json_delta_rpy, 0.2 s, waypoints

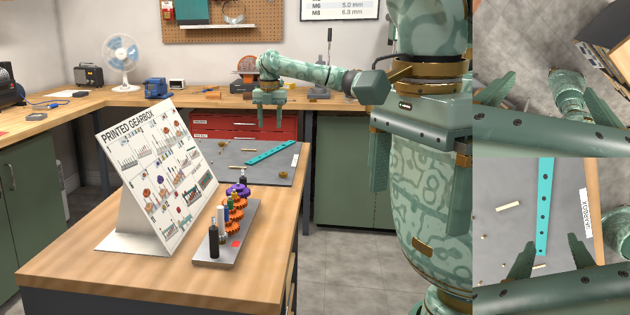R 213 -682 132, 0 0 -100, -81 59 0, 53. L 485 305 295, 0 0 -100, 0 -100 0, 110. Base. Camera 812 644 490, -32 -90 -31, -94 34 -3

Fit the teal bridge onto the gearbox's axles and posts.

{"right": {"position": {"x": -15.6, "y": -23.5, "z": -11.4}, "rotation": {"roll": 0.0, "pitch": 0.0, "yaw": -9.5}}, "left": {"position": {"x": 0.1, "y": -0.2, "z": 0.4}}, "base": {"forward": 0.0, "left": 0.1, "turn_left": 0.0}}
